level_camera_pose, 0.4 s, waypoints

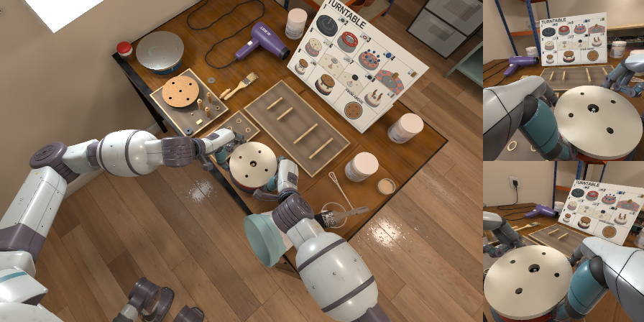R 92 888 272, -33 91 25, 49 -7 87, 52, tips 19 10 153, 21 109 155, 9 55 83. L -28 888 340, 41 90 -16, -49 7 -87, 51, tips 21 -8 153, 21 -107 155, 8 -54 91. Base. Camera 1695, -1 94 34, 100 1 0
R523722318467591525549493587052t500500500i500500500m500500500 L493722335541590484451507413051t500500500i500500500m500500500 B500500500

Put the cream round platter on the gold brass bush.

R523722318466591526549494587049t501502500i500499500 L493722335541590484451507413050t501499500i501502499m500500499
